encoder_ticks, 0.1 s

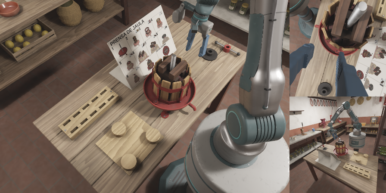R joints 44 28 108 13 53 41, 408 -297 292, 1 24 -97, 100 -5 0, 56. Torso joints 255. Base. Camera 98 430 1029, 35 -43 -83, -79 -62 -1
2545,2371,3280,2198,2651,2510,56,255,0,0,2048

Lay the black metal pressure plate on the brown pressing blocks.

2580,2412,3212,2166,2661,2499,56,255,0,0,2048
